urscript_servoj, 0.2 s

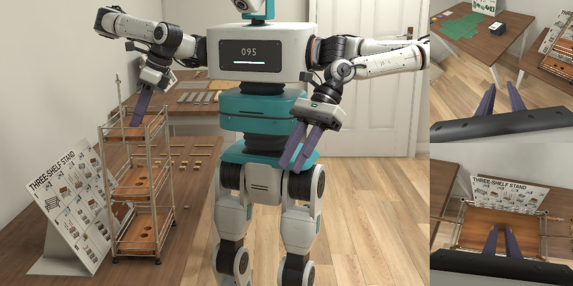R joints -64 147 76 108 -85 104 -40, 446 -220 381, 13 -40 -91, -94 -34 1, 18. L joints 115 77 -118 133 68 -49 37, 472 233 321, 57 -29 -77, -46 -89 0, 32. Torso joints 402. Base. Camera 1500 557 729, -85 -43 -31, -44 90 -4
servoj([-1.1153, 2.5621, 1.3201, 1.8817, -1.4750, 1.8071, -0.7024]) # right
rq_move(218) # right
servoj([2.0055, 1.3420, -2.0667, 2.3130, 1.1953, -0.8508, 0.6429]) # left
rq_move(190) # left
set_torso([0.402])
set_base([0.000, 0.000, 0.0000])

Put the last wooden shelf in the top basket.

servoj([-1.1191, 2.5623, 1.3153, 1.8845, -1.4791, 1.8013, -0.6992]) # right
rq_move(230) # right
set_base([0.000, 0.000, 0.0004])
